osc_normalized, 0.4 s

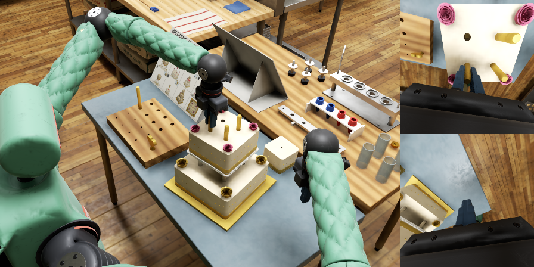R 698 -344 264, 0 0 -100, -26 -97 0, 0. L 642 38 316, 1 0 -100, 0 -100 0, 14. Base. Camera 16 -749 1151, 45 60 -66, 81 -59 1

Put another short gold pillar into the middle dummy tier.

[0.000, 0.000, 0.000, 0.000, 0.000, 0.000, 1.00, -0.002, -0.001, -0.031, 0.000, 0.000, 0.000, 1.00, 0.000, 0.000, 0.000]
